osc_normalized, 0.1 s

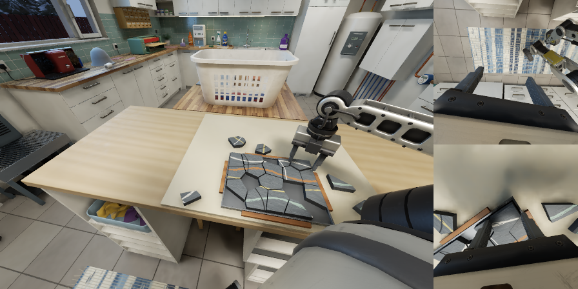R 266 -464 47, -1 0 -100, -88 -48 1, 63. L 289 341 115, 1 -1 -100, -77 -64 0, 92. Base. Head -29 40. Camera 114 -42 411, 67 -37 -64, -49 -87 0

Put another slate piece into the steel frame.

[-0.002, -0.002, -0.004, 0.000, 0.000, 0.000, 0.04, 0.000, 0.000, 0.000, 0.000, 0.000, 0.000, -0.67, 0.000, 0.000, 0.000, 0.000, 0.000]
